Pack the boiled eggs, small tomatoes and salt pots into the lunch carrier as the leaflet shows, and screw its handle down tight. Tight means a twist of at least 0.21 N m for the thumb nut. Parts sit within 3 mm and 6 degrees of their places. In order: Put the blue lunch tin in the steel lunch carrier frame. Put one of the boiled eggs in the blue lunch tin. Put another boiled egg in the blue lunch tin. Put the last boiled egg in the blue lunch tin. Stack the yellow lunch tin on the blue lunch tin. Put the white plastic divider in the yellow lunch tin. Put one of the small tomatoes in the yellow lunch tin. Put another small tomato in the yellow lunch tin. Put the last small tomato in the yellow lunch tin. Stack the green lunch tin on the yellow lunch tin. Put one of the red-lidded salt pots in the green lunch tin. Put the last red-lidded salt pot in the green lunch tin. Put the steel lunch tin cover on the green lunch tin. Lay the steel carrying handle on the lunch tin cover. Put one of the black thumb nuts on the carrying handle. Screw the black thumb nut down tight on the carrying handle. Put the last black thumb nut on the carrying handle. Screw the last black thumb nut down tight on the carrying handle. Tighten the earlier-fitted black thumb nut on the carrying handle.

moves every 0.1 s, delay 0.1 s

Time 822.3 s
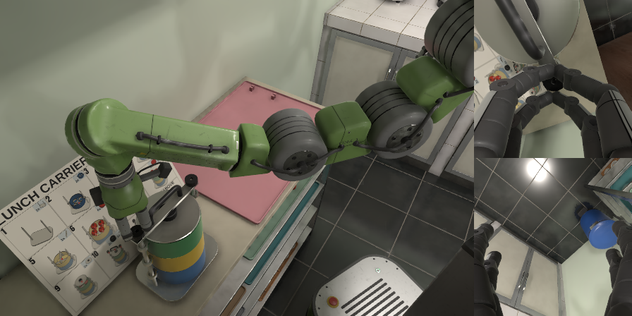C547 R667670517499600500401499488126t518426647i518574647m482574647r482426647e668624442 L446654343499600500538500407000t518506646i518496646m482495647r482505647e520611356

L502504498499559500500i500517492r500482490
L502504498499559500500
L501504499499559499500
L501504498500559499500
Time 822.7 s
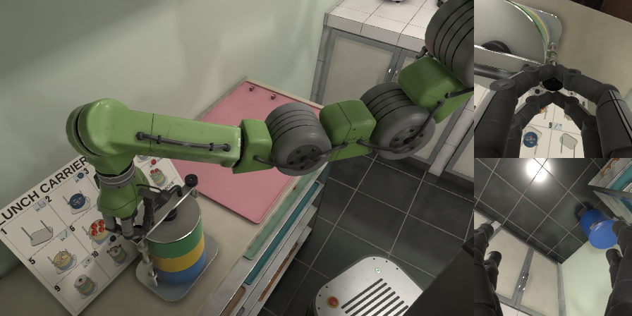C547 R667670517499600500401499488126t518426647i518574647m482574647r482426647e669624442 L447654343499600500457499410000t518506646i518495646m482495647r482505647e521609356

L501503498500559500500
L500503498500559500500
L500503498499559500500
L500503499499560500500
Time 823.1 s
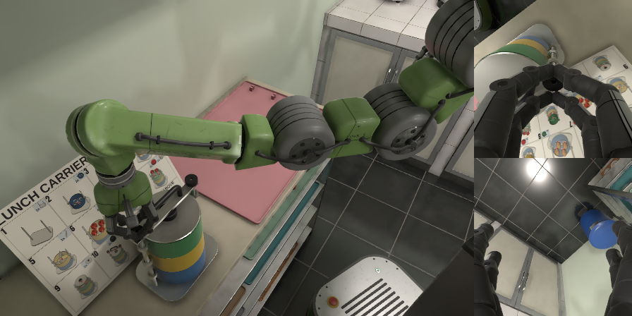C547 R667670517499600500401499488126t518426647i518574647m482574647r482426647e668624442 L447654342500600500404500470000t518506646i518495646m482494647r482505647e521605356

L500503499500559500500
L500503499500559500500
L501503499500559500500
L501503499500559500500e501497500
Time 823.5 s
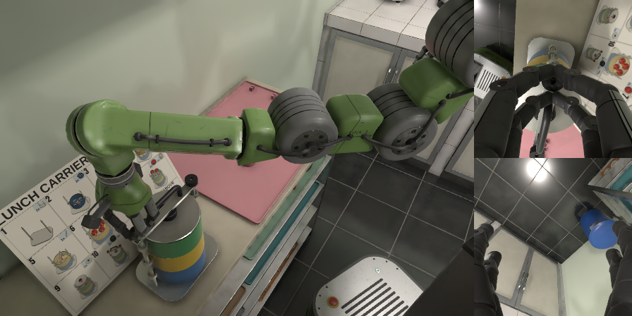C547 R667670517499600500401499488126t518426647i518574647m482574647r482426647e668624442 L447654342500600499414500551000t518506646i518495646m482494647r482505647e522601356

L501503499500559499500
Re500499500 L500503500500556499500e500502500
L501503500500536500500
L501503500500515500500
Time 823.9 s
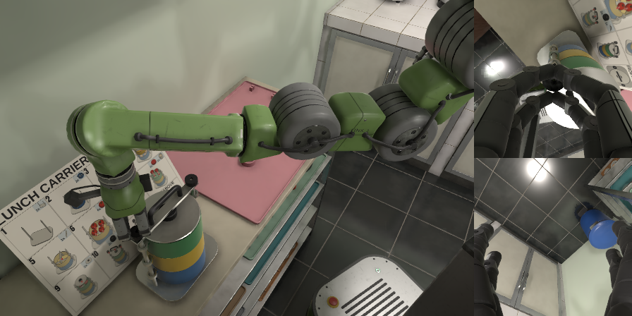C547 R667670517499600500401499488126t518426647i518574647m482574647r482426647e668624442 L447654342500600499478501598000t518506646i518496646m482495647r482505647e522599357

hold
hold
L501500500
L501497500501497499500
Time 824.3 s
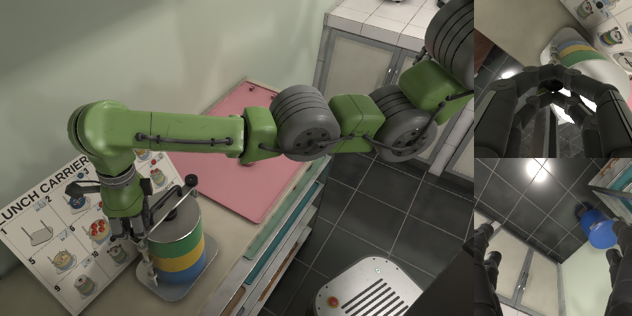C547 R667670517499600500401499488126t518426647i518574647m482574647r482426647e668624442 L447654342499600499491501600000t518506646i518496646m482495647r482505647e522600357

L501497500501478500500
L501497499501458500500
L501497499500447501500
L500497500500445501500
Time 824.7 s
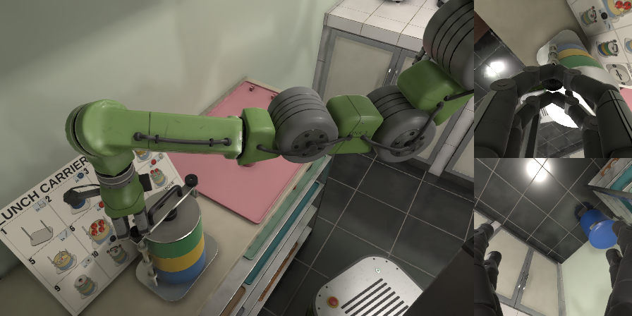C547 R667670517499600500401499488126t518426647i518574647m482574647r482426647e668624442 L447654342500600500462500593000t518506646i518495646m482494647r482505647e522601356

L502500500500445500500
L502500500501445500500
L502499500501445500500
L502499499500445500500
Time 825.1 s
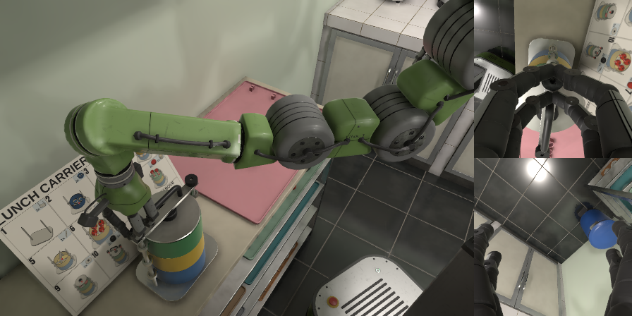C547 R667670517499600500401499488126t518426647i518574647m482574647r482426647e668624442 L447654342500600500408500539000t518506646i518495646m482494647r482505647e521605356

L501499499500444500500
L501499500500445501500
L502498500500445501500
L502499500501445500500
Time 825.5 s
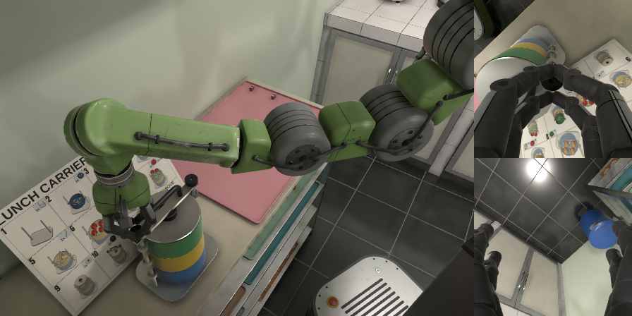C547 R667670517499600500401499488126t518426647i518574647m482574647r482426647e669624442 L446654342499600500408499461000t518506646i518495646m482494647r482505647e521609356

L501499500501445500500
L501499499500445500500
L502499500500445500500
L502499500501445500500
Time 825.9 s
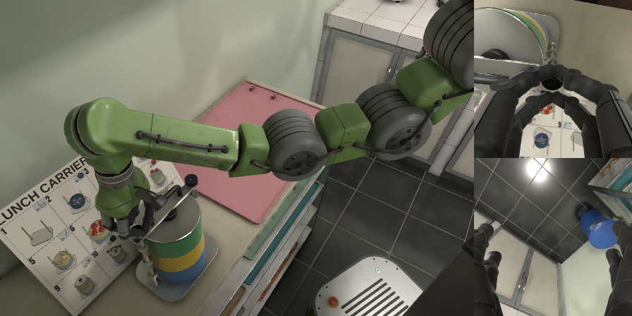C547 R667670517499600500401499488126t518426647i518574647m482574647r482426647e669624442 L446654342499600500463499407000t518506646i518495646m482494647r482505647e520612356

L501499500501445500500
L501499499500445500500
L501499499500445501500
L502499500500445501500
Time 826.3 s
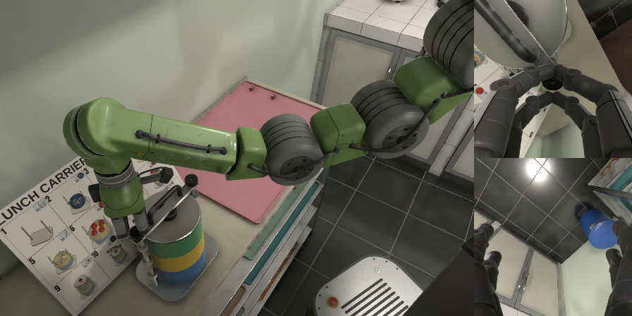C547 R667670517499600500401499488126t518426647i518574647m482574647r482426647e669624442 L446654342499600499540500408000t518506646i518495646m482494647r482505647e519615356

L502498499501445500500
L502498499501445500500
L502499499501445500500
L501499500500448501500
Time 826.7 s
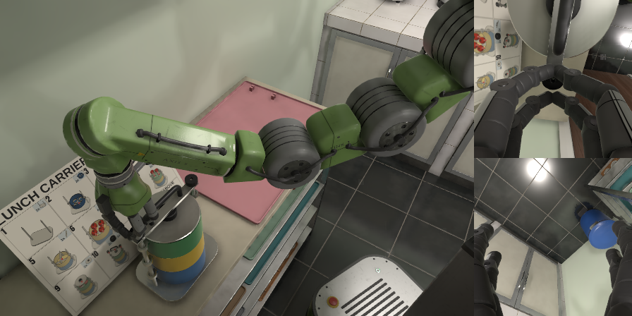C547 R667670517499600500401499488126t518426647i518574647m482574647r482426647e669624442 L446653342499600500593500464000t518506646i518495646m482494647r482505647e518617356

L501499500500467501500
L502499500500487500500
L502499500
hold
